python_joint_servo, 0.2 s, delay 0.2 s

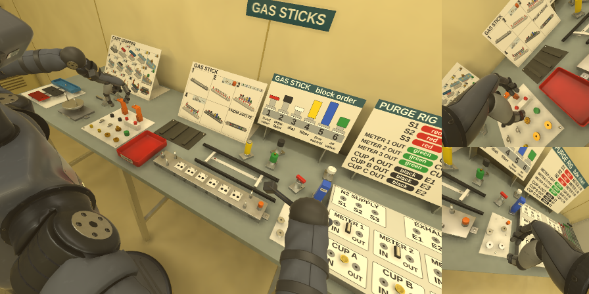R joints 39 82 -37 109 67 -62 30, 514 -430 967, 0 0 -100, 100 -4 0, 26, tips 15 26 124, 24 68 126, 7 67 125, -10 41 66, -22 40 59. L joints 79 101 -69 133 78 -65 36, 400 390 1034, -1 0 -100, -100 0 1, 43, tips 15 -18 125, 23 -76 126, 6 -75 125, -10 -40 66, -21 -39 59. Torso joints 677. Base. Camera 117 -455 1520, 56 49 -66, 71 -70 8
right.servo_j([0.677, 1.425, -0.642, 1.910, 1.165, -1.078, 0.531])
right.gripper.move(0.026)
right.move_thumb(0.015, 0.026, 0.124)
right.move_index(0.024, 0.068, 0.126)
right.move_middle(0.007, 0.067, 0.125)
right.move_ring(-0.010, 0.041, 0.066)
right.move_little(-0.022, 0.040, 0.059)
left.servo_j([1.375, 1.769, -1.197, 2.315, 1.364, -1.142, 0.623])
left.gripper.move(0.043)
left.move_thumb(0.015, -0.018, 0.125)
left.move_index(0.023, -0.076, 0.126)
left.move_middle(0.006, -0.075, 0.125)
left.move_ring(-0.010, -0.040, 0.066)
left.move_little(-0.021, -0.039, 0.059)
torso.move(0.677)
base.move(0.000, 0.000, 0.000)

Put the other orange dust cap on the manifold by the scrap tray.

right.servo_j([0.727, 1.390, -0.668, 1.901, 1.171, -1.100, 0.494])
right.move_thumb(0.014, 0.027, 0.124)
right.move_ring(-0.010, 0.041, 0.065)
left.servo_j([1.376, 1.769, -1.196, 2.315, 1.365, -1.143, 0.623])
left.move_thumb(0.014, -0.018, 0.125)
left.move_index(0.023, -0.075, 0.126)
